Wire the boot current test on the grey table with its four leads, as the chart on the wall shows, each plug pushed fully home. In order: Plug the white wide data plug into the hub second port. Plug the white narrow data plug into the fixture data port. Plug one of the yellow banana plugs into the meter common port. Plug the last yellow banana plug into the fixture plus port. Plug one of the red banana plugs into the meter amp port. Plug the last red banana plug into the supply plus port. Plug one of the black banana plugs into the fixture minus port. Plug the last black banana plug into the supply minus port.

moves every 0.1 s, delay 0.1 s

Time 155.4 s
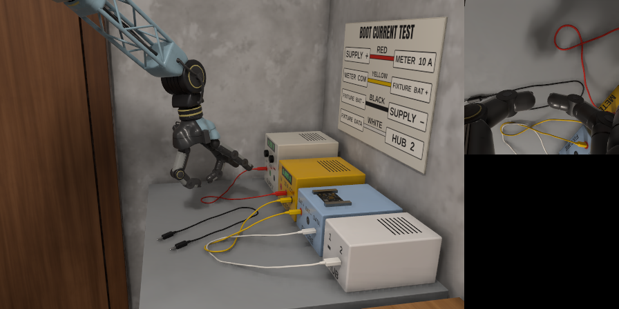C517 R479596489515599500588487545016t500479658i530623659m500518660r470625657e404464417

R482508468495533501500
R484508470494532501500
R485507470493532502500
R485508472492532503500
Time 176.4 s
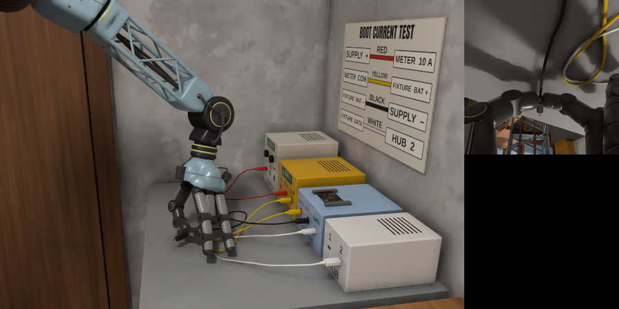C517 R475609453482595474570494429001t500485659i530606672m500509660r470599675e408475423

Rr500496502
R500500500500500501500
hold
hold
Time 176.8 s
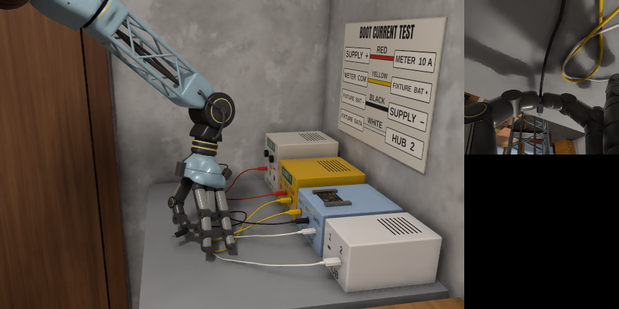C517 R475608453481595474570495429001t500485659i530606672m500509660r470595676e409474422

R500495501501495498500
R501489503502488497500
R502484508504482496500
R504482511505478496500
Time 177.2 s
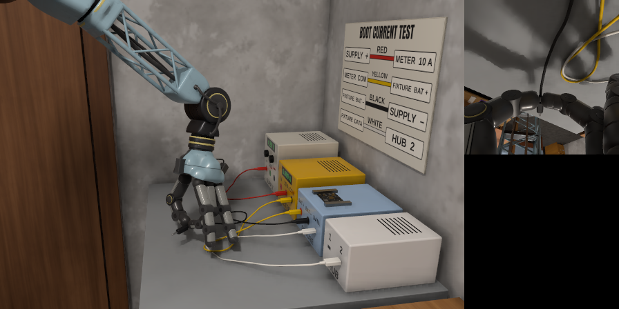C517 R476605454487596474578494438001t500485659i530606672m500509660r470595677e407472422

R507482515505475495500
R509482518506474495500
R509484521506473497500
R510486522506473497500
